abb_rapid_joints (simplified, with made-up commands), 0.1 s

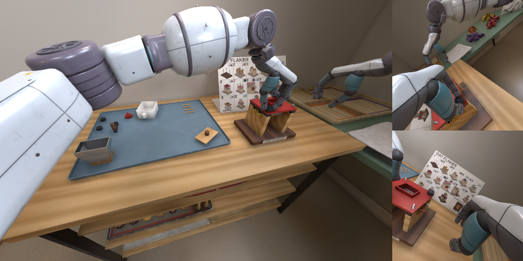R joints 138 89 -87 100 90 -62 7, 704 -590 166, 11 5 -99, 99 11 11, 45, tips 22 25 153, 29 90 155, 6 91 154. L joints 134 3 -83 79 107 -63 -17, 676 -335 166, 0 0 -100, 4 100 0, 9, tips 21 -36 153, 24 -76 154, 9 -56 79. Torso joints 279. Camera 264 -9 399, 78 -8 -62, -11 -99 0
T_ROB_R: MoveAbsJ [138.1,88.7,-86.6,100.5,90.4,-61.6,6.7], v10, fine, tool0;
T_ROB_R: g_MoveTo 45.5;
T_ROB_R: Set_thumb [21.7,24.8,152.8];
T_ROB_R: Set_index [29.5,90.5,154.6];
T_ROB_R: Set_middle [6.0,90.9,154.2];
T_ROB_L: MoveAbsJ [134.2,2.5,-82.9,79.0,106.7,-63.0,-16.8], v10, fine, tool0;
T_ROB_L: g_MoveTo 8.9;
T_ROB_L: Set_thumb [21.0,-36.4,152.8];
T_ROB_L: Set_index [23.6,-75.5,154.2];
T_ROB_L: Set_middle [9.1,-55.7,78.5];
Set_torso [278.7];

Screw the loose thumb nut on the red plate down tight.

T_ROB_R: MoveAbsJ [138.2,88.7,-86.5,100.5,90.5,-61.8,6.7], v10, fine, tool0;
T_ROB_R: g_MoveTo 45.4;
T_ROB_R: Set_thumb [21.9,24.0,152.9];
T_ROB_L: MoveAbsJ [134.0,2.0,-82.2,77.7,108.4,-64.4,-20.7], v60, fine, tool0;
T_ROB_L: g_MoveTo 0.0;
T_ROB_L: Set_thumb [25.0,-58.4,145.8];
T_ROB_L: Set_index [26.6,-56.5,147.2];
T_ROB_L: Set_middle [9.1,-55.7,77.5];
Set_torso [277.3];
